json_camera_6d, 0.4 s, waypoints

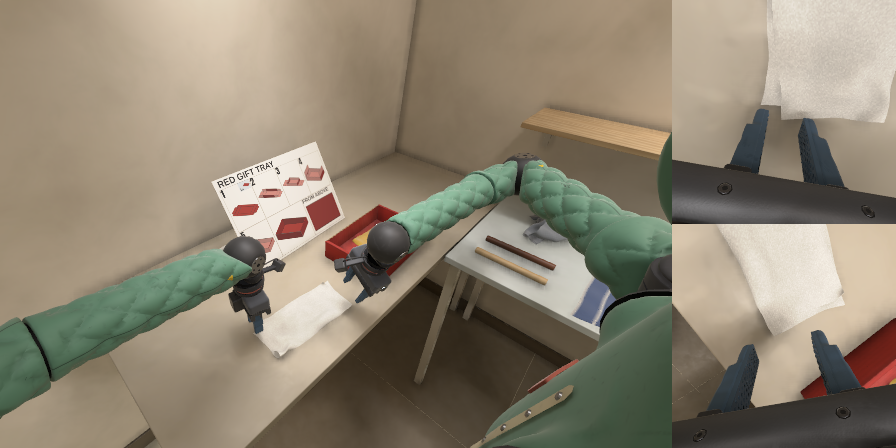R 46 165 834, -30 61 74, -49 -76 43, 50. L -197 240 795, -3 82 57, 56 49 -67, 30. Base. Camera 701, 3 -82 -58
{"right": {"position": [0.046, 0.165, 0.834], "rotation": [-0.820, 0.231, -0.523, -0.488, -0.761, 0.428], "gripper": 0.050}, "left": {"position": [-0.197, 0.240, 0.795], "rotation": [0.826, -0.300, 0.478, 0.563, 0.486, -0.668], "gripper": 0.030}, "base": [0.000, 0.000, 0.000]}

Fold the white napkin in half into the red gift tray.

{"right": {"position": [0.042, 0.173, 0.827], "rotation": [-0.917, 0.002, -0.398, -0.240, -0.801, 0.548], "gripper": 0.055}, "left": {"position": [-0.194, 0.215, 0.798], "rotation": [0.565, -0.447, 0.694, 0.825, 0.336, -0.455], "gripper": 0.035}, "base": [0.000, 0.000, 0.000]}
